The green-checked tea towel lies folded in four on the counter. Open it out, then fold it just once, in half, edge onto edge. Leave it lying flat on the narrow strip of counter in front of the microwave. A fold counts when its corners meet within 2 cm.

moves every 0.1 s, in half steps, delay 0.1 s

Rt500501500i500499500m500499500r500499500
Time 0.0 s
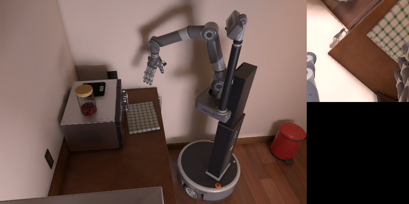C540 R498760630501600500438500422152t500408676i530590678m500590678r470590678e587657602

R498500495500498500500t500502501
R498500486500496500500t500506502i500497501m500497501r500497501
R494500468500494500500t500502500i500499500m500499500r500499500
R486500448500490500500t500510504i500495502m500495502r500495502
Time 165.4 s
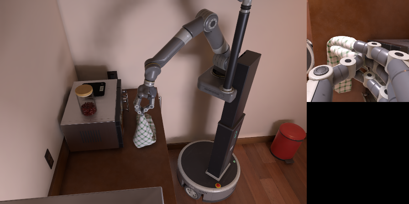C540 R477740503477594476403475493000t500498672i530501674m500519680r470500673e569625562

R499558445494502499500
R499556445
R499556445496502500500
R499556445496504500500
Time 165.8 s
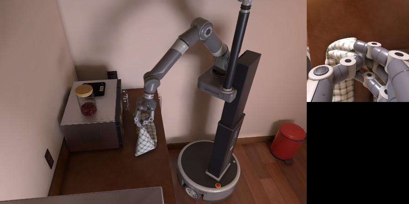C540 R476753490478594473403476495000t500498672i530501674m500519680r470500673e562633554

R495554448495504502500
R491554452493504501500e481546463
R486556452494504499500
R485556451496504500500
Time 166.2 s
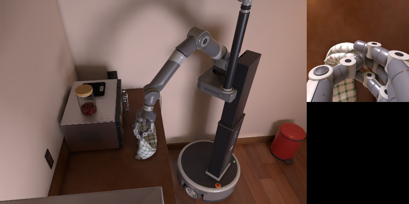C540 R475764480478593471403476498000t500498672i530501674m500519680r470500673e557644546

R485556451496504500500
R488554453495504502500
R491550452495506502500
R491548452494506499500
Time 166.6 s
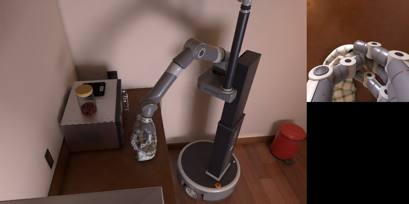C540 R472779468478592469403477502000t500498672i530501674m500519680r470500673e553656538

R488546458494504499500
R487546464496504500500
R487542469496506500500
R487536469
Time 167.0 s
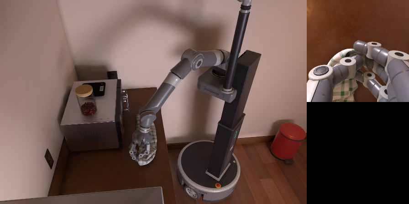C540 R469788459478592467403479506000t500498672i530501674m500519680r470500673e550669532

R488534471497504501500
R489536474496506500500
R488534476496506500500
R487532477496506500500
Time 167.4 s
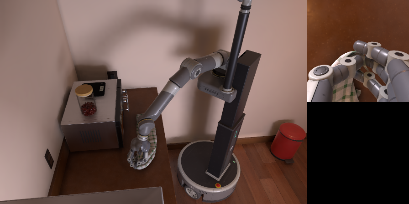C540 R466798452477591466403480511000t500498672i530501674m500519680r470500673e548681528

R489530478496506500500
R490528479497504501500
R491524482497504501500
R491520486497504501500
